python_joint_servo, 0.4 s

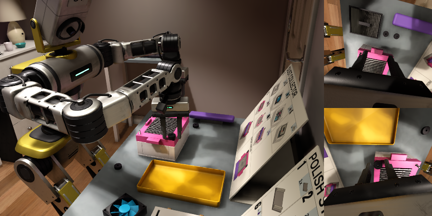R joints 89 18 -83 92 -91 97 -33, 439 -24 900, 0 1 -100, -96 -29 0, 36. L joints 91 45 -77 116 -83 102 163, 381 157 940, 0 0 -100, 100 1 0, 58. Torso joints 325. Base. Camera 710 -734 1351, -35 83 -43, 93 36 -6
right.servo_j([1.549, 0.312, -1.445, 1.600, -1.586, 1.684, -0.582])
right.gripper.move(0.036)
left.servo_j([1.588, 0.780, -1.345, 2.023, -1.454, 1.781, 2.838])
left.gripper.move(0.058)
torso.move(0.325)
base.move(0.000, 0.000, 0.000)

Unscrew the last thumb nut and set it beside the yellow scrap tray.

right.servo_j([1.546, 0.311, -1.442, 1.602, -1.591, 1.686, -0.082])
